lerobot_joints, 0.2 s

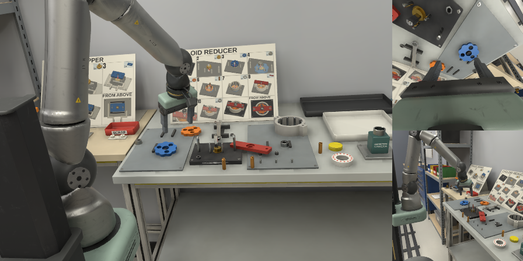R joints 43 9 12 125 26 40 -90, 430 -161 104, 30 18 -94, -63 77 -6, 80. Torso joints 478. Base. Camera -603 -403 518, 91 16 -39, 14 -99 -10
{"j1.pos": 43.2, "j2.pos": 8.6, "j3.pos": 12.2, "j4.pos": 125.0, "j5.pos": 25.9, "j6.pos": 39.6, "j7.pos": -90.4, "grip.pos": 73, "t1.pos": 478.1, "forward.pos": 0.0, "left.pos": 0.0, "turn_left.pos": 0.0}

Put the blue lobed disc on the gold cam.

{"j1.pos": 43.4, "j2.pos": 7.4, "j3.pos": 14.6, "j4.pos": 130.6, "j5.pos": 37.3, "j6.pos": 33.6, "j7.pos": -93.9, "grip.pos": 82, "t1.pos": 478.1, "forward.pos": 0.0, "left.pos": 0.0, "turn_left.pos": 0.0}
